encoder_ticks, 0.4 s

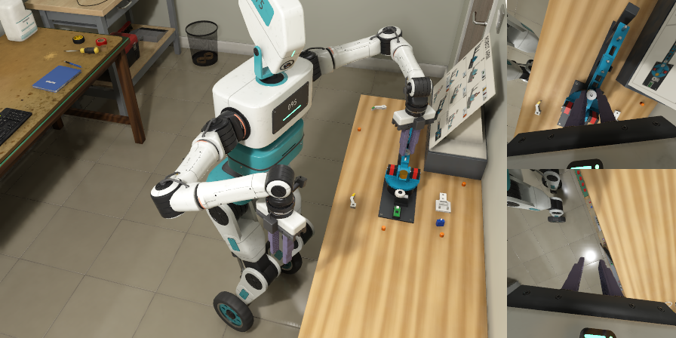R joints 110 75 -87 101 -80 110 -52, 400 -420 1064, 0 0 -100, 98 -17 0, 35. L joints 107 53 -102 104 -80 88 -167, 454 262 971, 0 0 -100, 60 80 0, 24. Torso joints 356. Base. Camera 882 -1102 2110, -47 58 -67, 79 61 -4
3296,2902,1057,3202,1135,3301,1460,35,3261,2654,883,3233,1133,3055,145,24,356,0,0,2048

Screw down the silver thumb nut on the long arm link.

3296,2902,1057,3202,1135,3301,1459,35,3261,2655,883,3235,1133,3055,139,39,356,0,0,2048
